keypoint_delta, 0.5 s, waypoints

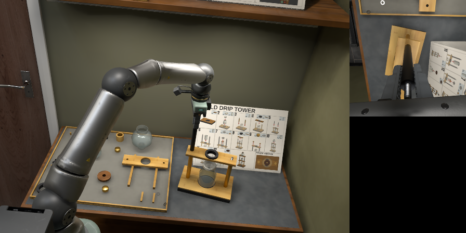R 151 802 1068, 0 100 0, -5 0 100, 17. Base. Camera 1910, 5 59 81, 100 -8 0

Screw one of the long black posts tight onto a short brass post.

R500501500483500525519500476 B500500500
